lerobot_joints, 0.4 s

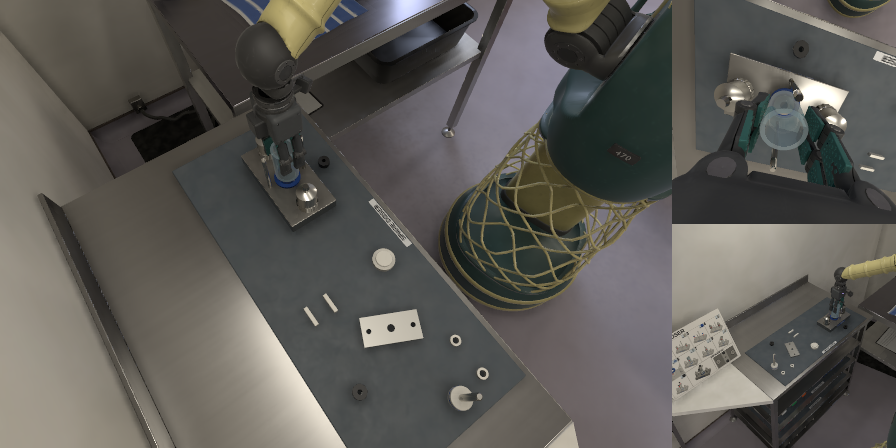R joints 156 27 -9 95 -24 -58 8, 711 -525 123, 0 0 -100, 25 97 0, 48. Torso joints 524. Camera 995 -165 755, -34 -26 -90, -64 76 2
{"j1.pos": 156.1, "j2.pos": 26.6, "j3.pos": -8.9, "j4.pos": 94.8, "j5.pos": -23.9, "j6.pos": -57.9, "j7.pos": 7.9, "grip.pos": 42, "t1.pos": 524.1}

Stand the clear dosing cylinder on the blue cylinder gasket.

{"j1.pos": 155.9, "j2.pos": 26.6, "j3.pos": -8.8, "j4.pos": 94.7, "j5.pos": -23.8, "j6.pos": -57.8, "j7.pos": 7.9, "grip.pos": 36, "t1.pos": 524.1}
